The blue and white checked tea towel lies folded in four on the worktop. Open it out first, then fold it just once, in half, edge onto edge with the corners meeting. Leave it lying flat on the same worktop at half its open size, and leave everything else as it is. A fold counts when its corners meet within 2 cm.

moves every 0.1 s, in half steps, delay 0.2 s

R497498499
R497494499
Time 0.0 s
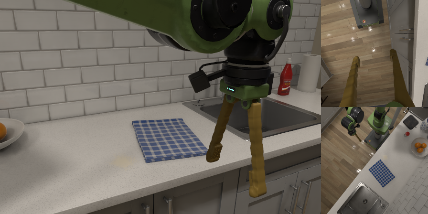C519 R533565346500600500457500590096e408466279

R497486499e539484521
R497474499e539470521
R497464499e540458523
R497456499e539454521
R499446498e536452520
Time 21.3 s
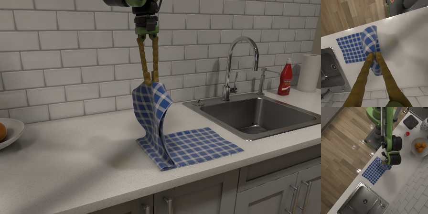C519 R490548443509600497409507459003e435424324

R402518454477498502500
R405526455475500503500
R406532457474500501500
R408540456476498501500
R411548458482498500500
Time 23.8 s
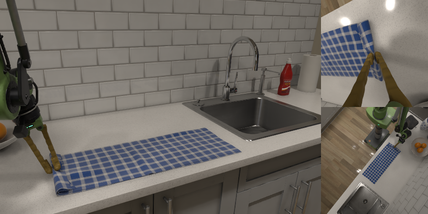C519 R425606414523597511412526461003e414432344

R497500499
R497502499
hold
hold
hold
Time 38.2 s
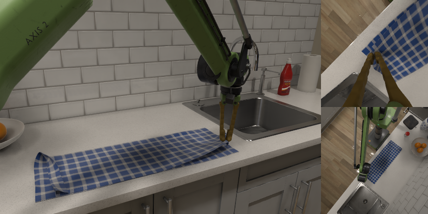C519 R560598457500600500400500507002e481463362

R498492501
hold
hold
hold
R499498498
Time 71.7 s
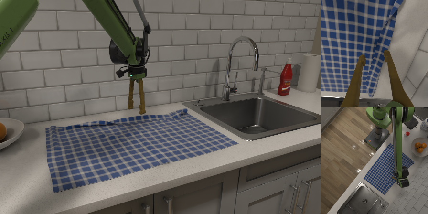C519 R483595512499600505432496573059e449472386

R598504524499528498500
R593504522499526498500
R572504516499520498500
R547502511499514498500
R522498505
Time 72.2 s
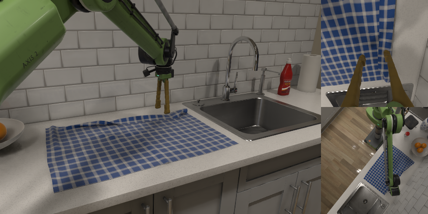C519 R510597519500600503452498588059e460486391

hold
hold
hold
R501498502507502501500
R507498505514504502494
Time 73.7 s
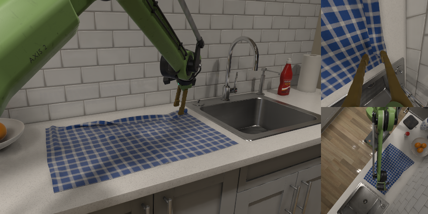C519 R525598526492586551469449580037e470476381

R517506512525506506500
R516512515515504504500
R509518518
R506522517503500501500
R503516510
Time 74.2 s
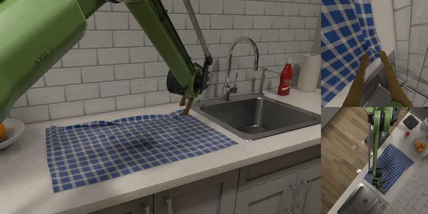C519 R530600530491572569476431569033e475480381

hold
hold
hold
hold
R498500501
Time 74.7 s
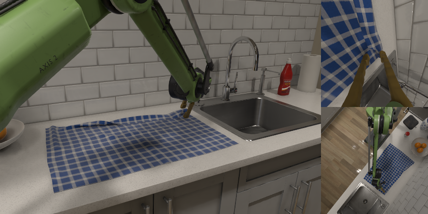C519 R531603532491572569476431568033e475483382

R498504501497500499500
R498504501
R497504499
R497504499
R500506500
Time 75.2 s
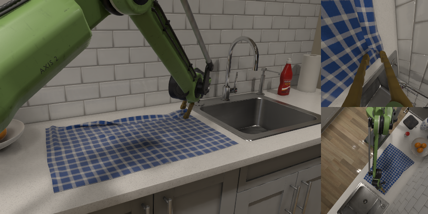C519 R531604532491572568476432569033e475484383

R500504500
R497498499
hold
hold
hold
hold
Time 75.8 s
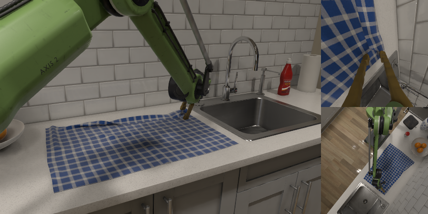C519 R531605532491572568476432569033e476484383

hold
R496494506501500502500
R493490517
R485492529
R481494538502500499500
R478496542
R478498542
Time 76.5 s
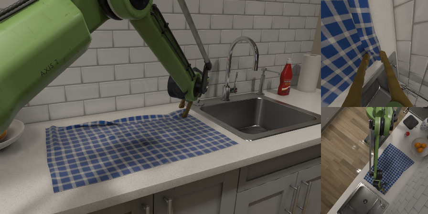C519 R529604538490572569477431569033e474487385

R479498544
R479496544
R479496544
R479496544
R480496541
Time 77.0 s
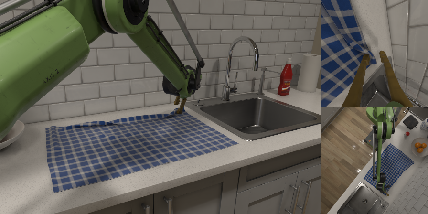C519 R523603550490572569476431569033e471494390

R478496542
R476498543
R479498544
R481496543
R482490540
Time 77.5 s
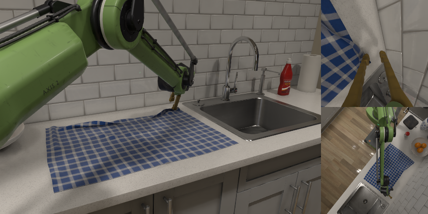C519 R518603562490572569476431569033e469503395

R483470528
R485450510500500500503
R481450480495498498503
R474464455484496494508
R463482431476494492500
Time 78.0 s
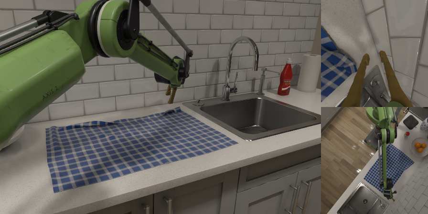C519 R513595566490573567476433570034e466503396

R456494413471492490511
R454500405466492490500
R451502404463492489507
R451500404463492489500
R454500405463492489506
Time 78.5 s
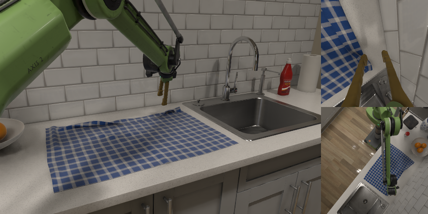C519 R502594544494589546466455583051e458482390

R455500406464492491500
R458500414467492491503
R467500432472494493500
R476498456480496494500
R489500477
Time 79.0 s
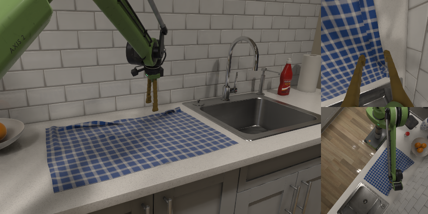C519 R492594521500598519457482589060e451471385

R494500492496498500500
hold
R498498501
hold
R500498500500500500497
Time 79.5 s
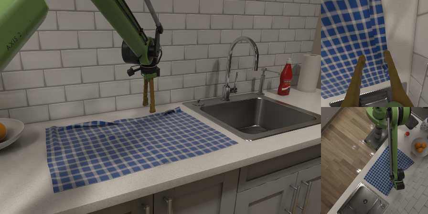C519 R490594518500599514456487589060e450471385

R506498504505502502500
R514500506511504504493
R526502512518504505500
R536504518526506508494
R540504523531508509500
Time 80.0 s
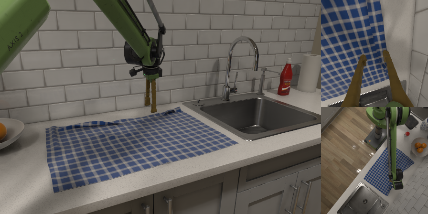C519 R495595520498597524459477588051e452470384

R544502523534508510493
R544502523534508510500
R546502522533508509492
R544502523533508509500
R544502521531508509495
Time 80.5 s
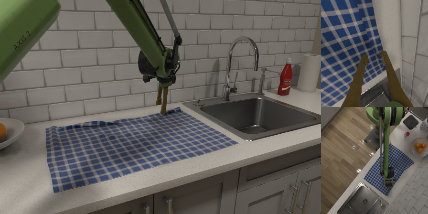C519 R506596526493587550468451581037e461470381

R538504519529508510500
R530506517524506508500
R519516517513502505500
R516524519
R511528519502500499500
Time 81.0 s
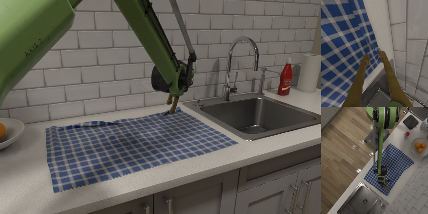C519 R516599531490573568476432569032e468475381

R506524517
R502512508
R499504503
hold
hold
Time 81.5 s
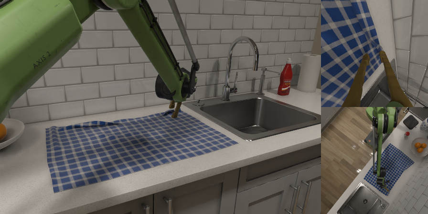C519 R518604535490572569476431569032e470481384

hold
R494496514
R488496530
R485498538
R485498538
R483498539
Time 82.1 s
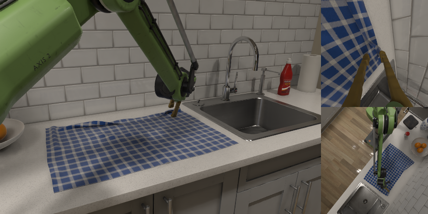C519 R516604539490572568476432569032e469484386

R480498541
R482496540
R482498540
R482498540
R481498538
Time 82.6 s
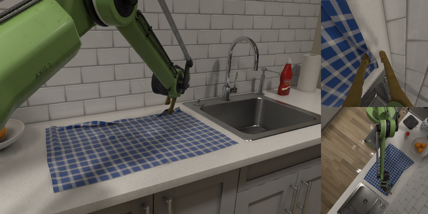C519 R512604550490572568476432569032e466491391

R482496540
R482498540
R482498537
R484498532
R489496519
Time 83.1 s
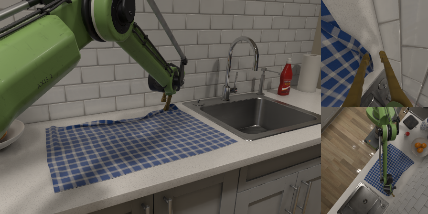C519 R508604561490572568476432569032e464500396

hold
hold
hold
R496482500
R489462496
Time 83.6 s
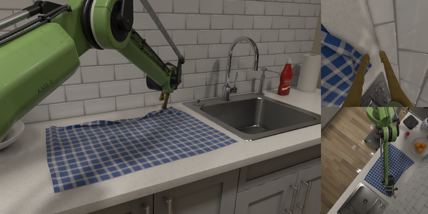C519 R506604564490572569476431569032e463502397

R481448483
R475446467
R468464442
R461486419
R458498405
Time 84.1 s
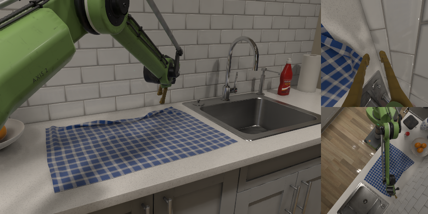C519 R502593559490572569476431569032e460487391

R458500405
R458502405
R459504406
R459504411
R461506419
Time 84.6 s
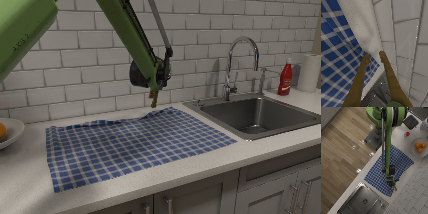C519 R491594534491571569476431568032e455466380

R466512439
R471520458
R475528476
R476532483
R479530488
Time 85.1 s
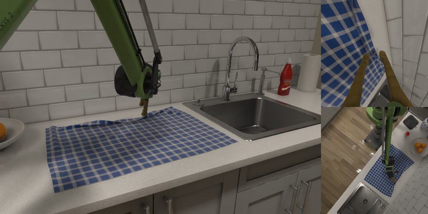C519 R483598517490572569476431568032e452460375

R483528493
R488516494
hold
R497498499
hold
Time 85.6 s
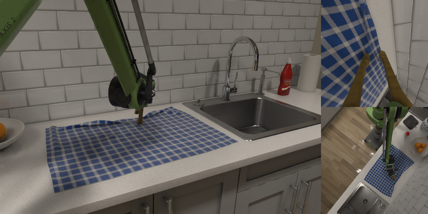C519 R479604515490572569476431569032e451462378

hold
hold
R513498509
R531496518
R543496526
R545496529
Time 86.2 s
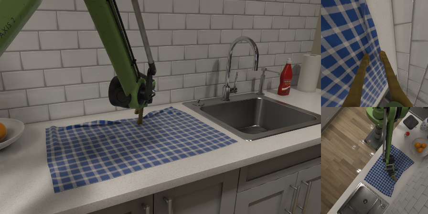C519 R481604517490572569476431569032e453464378

R543496535
R536496534
R508498531
R479498530
R465500528
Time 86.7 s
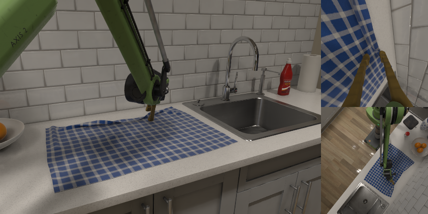C519 R492604525490572568476432569032e457469381

R464500526
R462500527
R460498524
R461498521
R459498520
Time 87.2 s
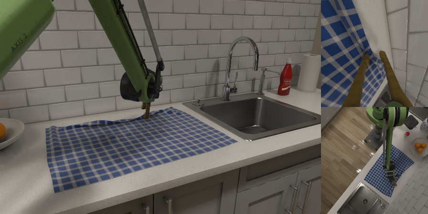C519 R483604533490572568476432569032e453472385

R457498521
R459498517
R458498518
R459498520
R459498520
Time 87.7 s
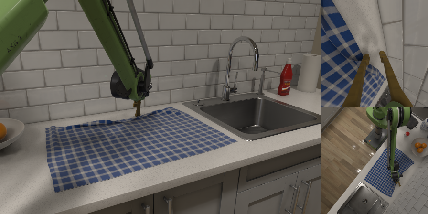C519 R473604538490572569476431569032e447473387

R460494519
R471472514
R484450503499500498500
R493446490496496497500
R499454479491492495504
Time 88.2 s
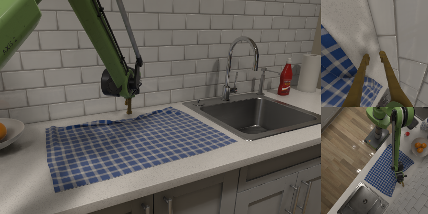C519 R464600543490572568476432569032e443471387

R506470466484486490500
R508482456478482486507
R508492452475478485500
R511494450475478485503
R511492448475478485500
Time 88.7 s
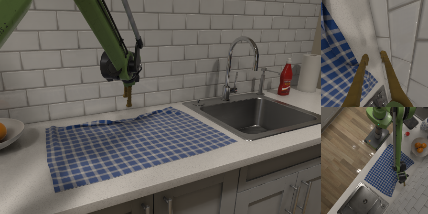C519 R465592535490582557463444574039e443464382

R511492448474478484503
R512492447472478484500
R511492450473480486503
R511494453475480485500
R509494454477480484500
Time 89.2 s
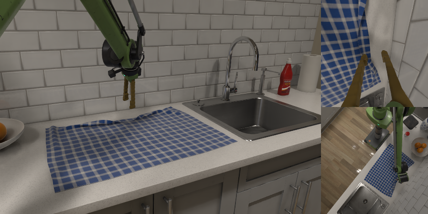C519 R468590521492594534441468574047e442461379

R507494463481484489500
R504494476488490493500
R501496488493496495500
R498498496
hold
